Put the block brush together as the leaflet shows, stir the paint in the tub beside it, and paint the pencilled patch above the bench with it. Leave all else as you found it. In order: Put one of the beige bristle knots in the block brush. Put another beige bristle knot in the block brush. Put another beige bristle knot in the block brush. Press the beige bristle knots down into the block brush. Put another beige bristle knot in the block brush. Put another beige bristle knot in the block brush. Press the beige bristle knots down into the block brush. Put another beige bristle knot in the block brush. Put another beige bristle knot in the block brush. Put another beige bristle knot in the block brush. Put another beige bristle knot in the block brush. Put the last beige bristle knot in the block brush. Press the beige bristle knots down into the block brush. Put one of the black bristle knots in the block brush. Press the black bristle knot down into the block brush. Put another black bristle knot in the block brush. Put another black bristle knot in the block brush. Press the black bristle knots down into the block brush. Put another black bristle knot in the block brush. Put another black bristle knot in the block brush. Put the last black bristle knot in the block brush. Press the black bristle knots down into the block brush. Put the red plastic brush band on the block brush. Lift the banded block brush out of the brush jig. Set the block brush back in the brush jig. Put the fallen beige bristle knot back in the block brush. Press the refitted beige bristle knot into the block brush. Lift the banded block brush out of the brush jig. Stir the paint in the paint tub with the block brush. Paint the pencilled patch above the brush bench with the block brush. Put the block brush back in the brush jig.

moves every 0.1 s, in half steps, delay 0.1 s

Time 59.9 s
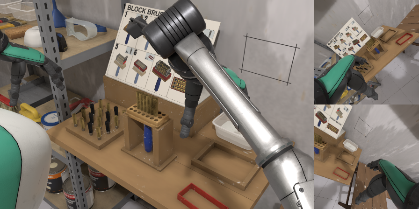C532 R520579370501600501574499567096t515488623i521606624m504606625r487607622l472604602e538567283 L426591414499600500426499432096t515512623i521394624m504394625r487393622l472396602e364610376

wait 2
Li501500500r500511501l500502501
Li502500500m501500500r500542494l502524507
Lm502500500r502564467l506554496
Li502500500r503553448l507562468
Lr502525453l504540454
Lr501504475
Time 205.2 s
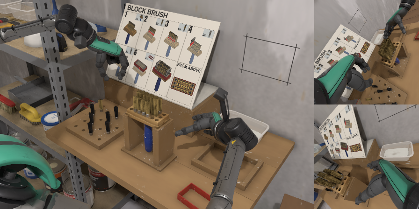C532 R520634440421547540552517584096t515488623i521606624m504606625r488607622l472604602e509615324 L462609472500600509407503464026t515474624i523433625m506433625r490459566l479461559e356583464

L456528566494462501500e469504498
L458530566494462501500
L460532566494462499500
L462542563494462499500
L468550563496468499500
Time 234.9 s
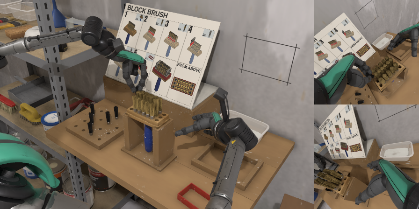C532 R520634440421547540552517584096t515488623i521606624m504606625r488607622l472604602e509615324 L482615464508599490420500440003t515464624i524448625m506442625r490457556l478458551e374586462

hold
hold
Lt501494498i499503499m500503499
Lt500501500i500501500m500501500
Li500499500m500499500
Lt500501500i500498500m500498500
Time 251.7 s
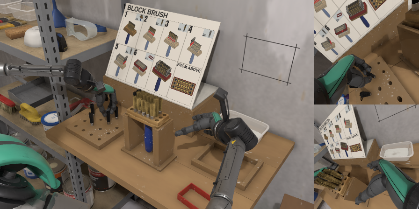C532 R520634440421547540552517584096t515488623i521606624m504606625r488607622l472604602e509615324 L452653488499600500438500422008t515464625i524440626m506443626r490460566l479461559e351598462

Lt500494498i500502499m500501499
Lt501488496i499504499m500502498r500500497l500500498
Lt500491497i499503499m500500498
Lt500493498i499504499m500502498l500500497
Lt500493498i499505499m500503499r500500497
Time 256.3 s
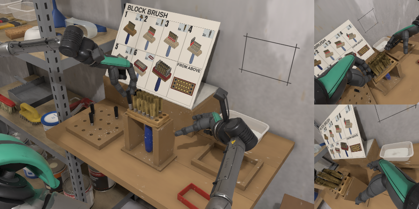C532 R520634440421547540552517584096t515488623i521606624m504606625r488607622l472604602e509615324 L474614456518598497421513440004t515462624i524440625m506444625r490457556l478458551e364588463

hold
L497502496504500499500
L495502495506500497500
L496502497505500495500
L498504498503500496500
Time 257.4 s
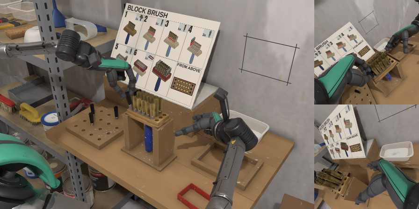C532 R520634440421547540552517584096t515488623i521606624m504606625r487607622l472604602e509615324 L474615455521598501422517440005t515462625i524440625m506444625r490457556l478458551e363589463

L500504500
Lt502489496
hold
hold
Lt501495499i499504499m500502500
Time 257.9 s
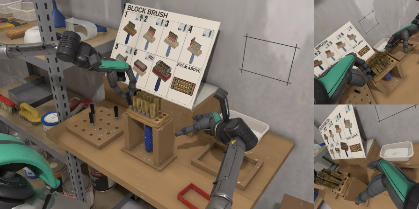C532 R520634440421547540552517584096t515488623i521606624m504606625r488607622l472604602e509615324 L474615455521598501422517440005t516462624i524440625m506444625r490457556l478458551e363589463

Lt499500500i500501500m500500501
Lt500501500i500499500m500499500
Lt500501500i500498500m500498500
Lt500502499i500497499m500497499
Lt500502500i500498500
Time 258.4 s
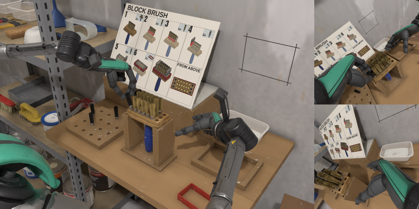C532 R520634440421547540552517584096t515488623i521606624m504606625r488607622l472604602e509615324 L474615455521598501422517440008t516464625i524438626m506443625r490457556l478458551e363589463

Lt500501500
Lt500502500i500501500m500499500r500502502l500501502
L500496500i500503500r500502506l500501503
L498492500r500500505l501503504
L498484498r500501503l501501505
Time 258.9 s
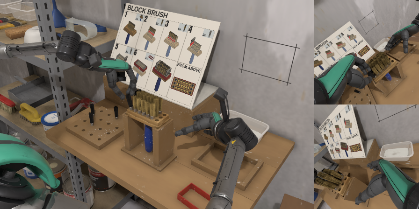C532 R520634440421547540552517584096t515488623i521606624m504606625r488607622l472604602e509615324 L474615455521598501422517440012t515466624i524438625m506440625r490459559l478459553e363589463

L498478498r500500502l500500503
L500480498r500500502l500500503
L500488500r500500502
Lr500500502l500500502
Lr500500502l500500502
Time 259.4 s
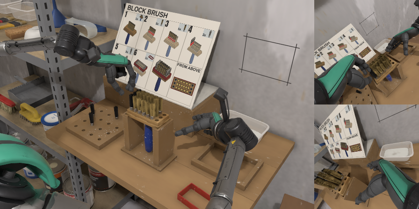C532 R520634440421547540552517584096t515488623i521606624m504606625r488607622l472604602e509615324 L474611455521598501422517440012t515467624i524439625m506440625r490459564l478461559e363587464

Lr500500502
L503500504496500503500t500495500i500505500m500504500
L508498511489500508500r500501501
L510498513487500508500i499506500m500504500
L507502505t500496500i499506500m500504500
L502508500t500496500i500506500m500504501
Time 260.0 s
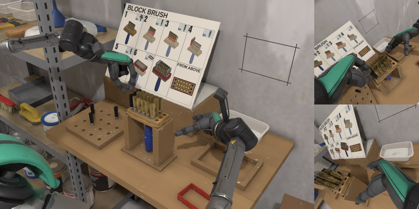C532 R520634440421547540552517584096t515488623i521606624m504606625r488607622l472604602e509615324 L475611457517598494421510439002t515462624i524445626m506444625r490460566l478461560e366587463

L498512500t500496500m500504500
L498516500t500499500i500503499m500501500
L498522500t500494498i499504498m500503498r500500499l501500499
L498522500t501489496i498505498m499505498r500500497l501500497
Lt501487495i498505498m499506497
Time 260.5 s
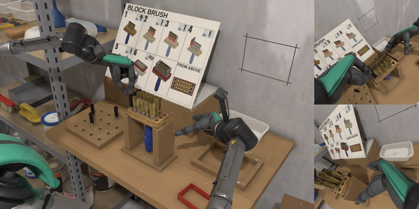C532 R520634440421547540552517584096t515488623i521606624m504606625r488607622l472604602e509615324 L475613457517598495421511439000t515459624i524451625m506448625r490460566l479461560e365588463

Lt501489496m499505498r500500497l501500497
L500522500m500504498r500500497l501500497
Li499505498r500500497e500498500
Lr500500497l500500498
Lr500499497l500500498
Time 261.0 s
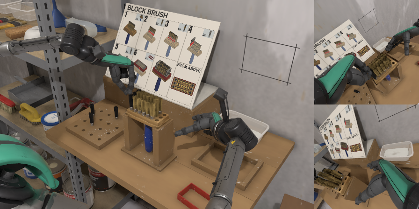C532 R520634440421547540552516584096t515488623i521606624m504606625r488607622l472604602e509615324 L475613457518598495421512439000t515457624i524451625m506450624r490460560l479461555e364587463

Ll500500498
L500512498r500499498l500499498
L500498498r500499498
L507490507l500499499
L517490520r499499499l500499499
L517496522r499499499
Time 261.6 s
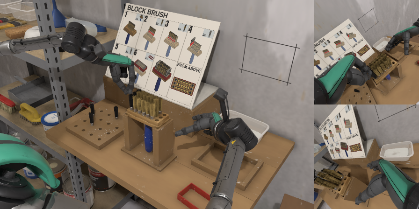C532 R520634440421547540552517584096t515488623i521606624m504606625r487607622l472604602e509615324 L475613457517598494421510439000t515457624i524450625m506450624r491459557l479460552e365587463

L510506513r499499499l500499499
L503514504r500498499l500499499
L500522500
L500522498
hold
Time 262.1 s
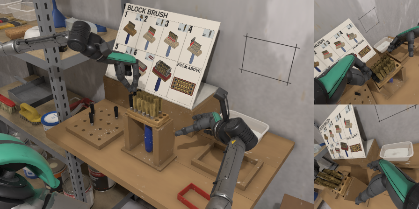C532 R520634440421547540552516584096t515488623i521606624m504606625r488607622l472604602e509615324 L478613460518598495421511439000t514457624i524452625m506450624r490457556l478458551e367588463

hold
hold
hold
hold
L500494498
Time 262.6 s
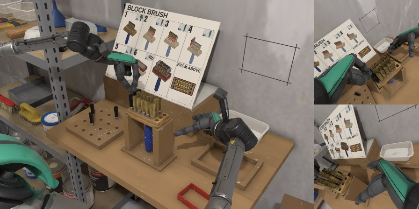C532 R519634440421547540552516584096t515488623i521606624m504606625r488607622l472604602e509615324 L478613460518598495421511439000t514457624i523452625m506450624r490457556l478458551e367588463

L496468501i499503499
L480458517501498504500t501496498i500499499m500499499r500501502l500501501
L454470532501492506500t501508500i501489501m500490500r500502506l501502505e468478504
L435486543501490508500t500516501i500484500m500487500r500504507l501502506
L428496550501488508500t500516501i500485500m500486501r500502508
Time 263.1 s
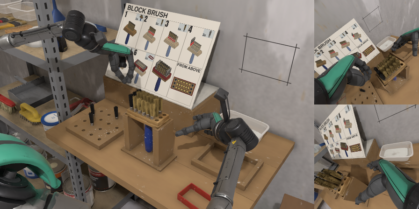C532 R520634440421547540552517584096t515488623i521606624m504606625r487607622l472604602e509615324 L470607466514599496424508436005t515463624i524442625m506442624r490459561l479460555e361584464

L428510550501488510500t500511501m500491501
L428522550501486510500l500500502
L427536544501486510500
L429548542504486512500r500500501l500500502e445506493
L434560537504488512500
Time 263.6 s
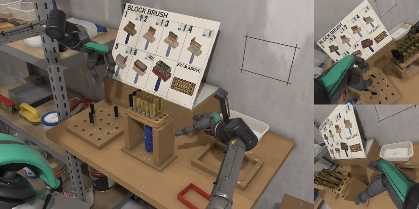C532 R520634440421547540552517584096t515488623i521606624m504606625r487607622l472604602e509615324 L450614479505600499432503427025t515474624i524433625m506433625r490460566l479460558e346586463

L442568532501488510500
L453582524501490508500l500501501
L464584519501492506500
L472584514
L479580509
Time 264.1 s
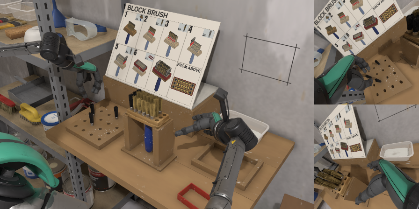C532 R520634440421547540552517584096t515488623i521606624m504606625r488607622l472604602e508615324 L439635485499600500438499422025t515474625i524433625m506433625r490460566l478461560e337591461

L487574506e487516496
L494564503
L500550502
L502538502
L500526500
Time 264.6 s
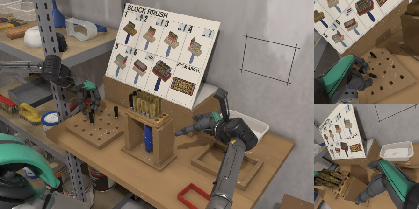C532 R520634440421547540552517584096t515488623i521606624m504606625r488607622l472604602e509615324 L437650486499600500438499422025t515474625i524433625m506433625r490460566l478461560e336595460

L500516498
hold
L500502500
Lt500497500i499501500m500503500
L500500500t500494500i499504500m500505500
hold
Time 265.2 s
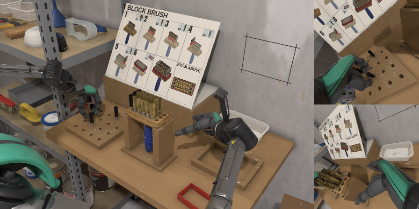C532 R520634440421547540552517584096t515488623i521606624m504606625r488607622l472604602e509615324 L437653486499600500438499422023t515472625i524434625m506434625r490460566l478461560e336596460

Lt500495500i500504500m500505500
Lt500495500i500504500m500505500
Lt500495500m500505500
Lt500495500i500504500m500505500
Lt500497500i500504500m500505500
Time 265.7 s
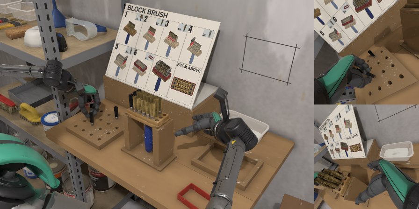C532 R520634440421547540552517584096t515488623i521606624m504606625r488607622l472604602e509615324 L437653486499600500438499422010t515465625i523439625m506441625r490460566l478461560e336596460

Lt500499499i501500500m500501499
Lt500494498i500501500m500502499r500500499l501500499
Lt501489496i499502499m500503498r500500497l501500498
Lt501487496i499504499m500505498l501500497
Lt500491497i499504498r500500497
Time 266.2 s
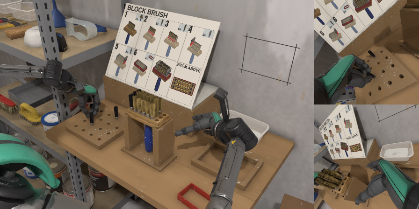C532 R520634440421547540552517584096t515488623i521606624m504606625r488607622l472604602e509615324 L437653486499600500438499422006t516463624i524440626m506443625r490460565l479461559e336596460

Lt500491497i499505498r500500497l501500497
Lr500500497
L500496500r500500497l500500498
L500492500m499505497r500500497l500500498
L500484500t500490497l500500498
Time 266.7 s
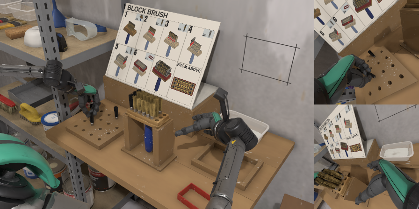C532 R520634440421547540552517584096t515488623i521606624m504606625r488607622l472604602e509615324 L437653486499600500438499422005t516462624i524440625m507443625r490460561l480461555e336596460

L500472500i499506498r500499497l500499498
L498460500m500505498
L500448500
L502438502r499499499l500499499
L508428499
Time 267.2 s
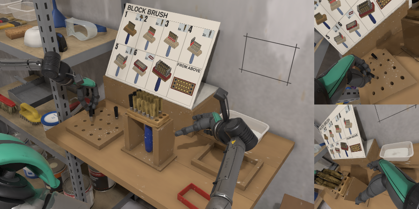C532 R520634440421547540552517584096t515488623i521606624m504606625r488607622l472604602e509615324 L437645486499600500438499422005t516462624i524440625m506444625r490460557l479460552e335594460

L515426494e517472508
L525422491r500498499l500499499
L535422489
L545422486
L554424483500502502500
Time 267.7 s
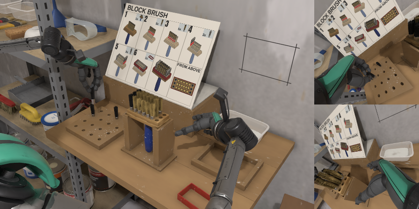C532 R520634440421547540552517584096t515488623i521606624m504606625r488607622l472604602e509615324 L442625485500600500438500422005t516462624i524440625m506444625r490458556l478459551e341588462

L561428476
L567432471500504502500
L570438465502504502500e579466500
L574446462502504502500
L577452460502504502500
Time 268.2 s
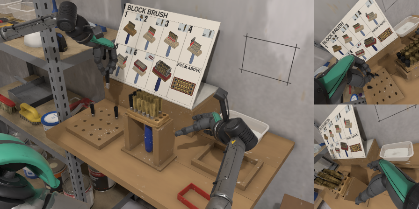C532 R520634440421547540552517584096t515488623i521606624m504606625r488607622l472604602e509615324 L460605477498600500435499424005t516462624i524440625m506444625r490457556l478458551e364579463

L579456457500504502500
L581464455500504502500
L583470453502504500500e583470469
L582478449502504500500
L580486447502504502500
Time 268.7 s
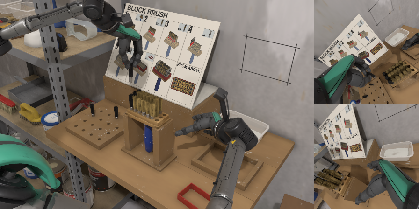C532 R520634440421547540552517584096t515488623i521606624m504606625r488607622l472604602e509615324 L482596465496600501433498426005t516462624i524440625m506444625r490457556l478458551e387572456

L578496447500504502500
L576502448502504500500
L572512448502504500500
L564524451502504500500e556498450
Re500498502 L551538457500504500500
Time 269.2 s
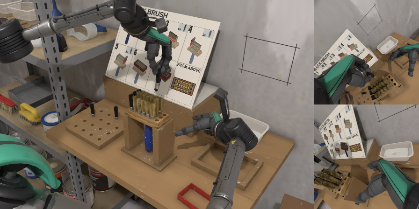C532 R520634440421547540552517584096t515488623i521606624m504606625r488607622l472604602e508615324 L501597452493600502430497429005t516462624i524440625m506444625r490457556l478458551e406571443

L536546465500504500500e525500477
L514562482
L498546498502502500500
L482542504t499491497i499506498
L478528505
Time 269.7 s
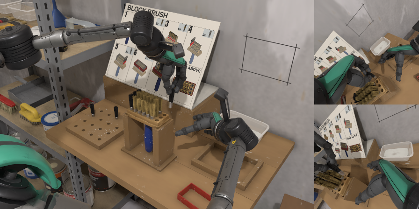C532 R520634440421547540552517584096t515488623i521606624m504606625r488607622l472604602e509615324 L507609446492600503428496430005t516462624i524440625m506444625r490457556l478458551e407574442

L482514504
L490508501
hold
hold
hold
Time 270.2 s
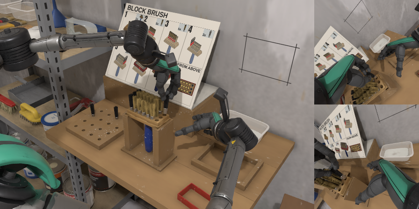C532 R520634440421547540552517584096t515488623i521606624m504606625r487607622l472604602e509615324 L504613447493600503428497431005t515462624i524441625m506444625r490457556l478458551e405575444

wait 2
L498500498
L498504498
L498506498
L498508500e496498503
L498508500
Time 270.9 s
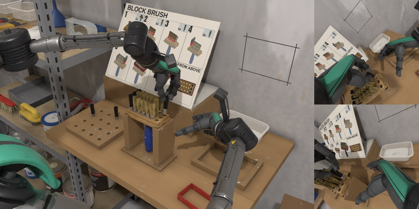C532 R520634440421547540552517584096t515488623i521606624m504606625r487607622l472604602e509615324 L503613446493600502428496430005t515462624i524441625m506444625r490457556l478458551e405576445

L498508500
hold
L498502500
hold
hold
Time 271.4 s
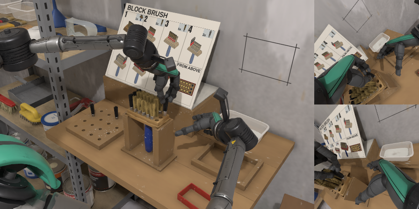C532 R520634440421547540552517584096t515488623i521606624m504606625r487607622l472604602e509615324 L503615446493600503428496431005t515462624i524441625m506444625r490457556l478458551e404576445

hold
L500500500
L500502500
hold
L500500498
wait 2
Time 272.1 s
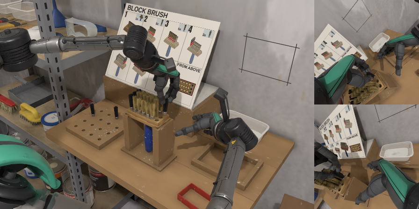C532 R520634440421547540552517584096t515488623i521606624m504606625r488607622l472604602e509615324 L503615446493600502428496431005t515462624i524441625m506444625r490457556l478458551e404576445

Lt500493498i499505499m500503499
Lt500498500i500502500m500501500
Lt500501500i500499500m500499500
Lt500501500i500498500m500499500
Lm500498500
